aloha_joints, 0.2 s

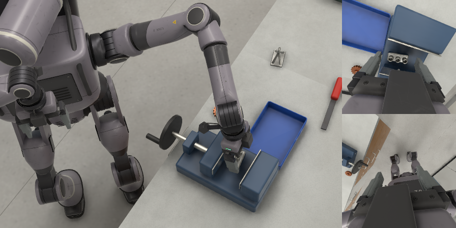R joints 122 -2 -72 71 -62 114 -95, 339 38 339, 0 0 -100, 0 -100 0, 94. L joints -27 118 13 87 -72 70 -122, 436 542 109, 10 14 -99, 79 -61 0, 94. Torso joints 330. Camera 1112 306 1507, -53 4 -85, 21 97 -9
[-0.477, 2.061, 0.218, 1.519, -1.259, 1.221, -2.122, 1.00, 2.131, -0.042, -1.250, 1.242, -1.091, 1.986, -1.661, 1.00, 0.330]

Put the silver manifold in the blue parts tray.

[-0.534, 2.046, 0.209, 1.536, -1.286, 1.150, -2.100, 1.00, 2.131, -0.042, -1.250, 1.243, -1.090, 1.986, -1.661, 1.00, 0.330]
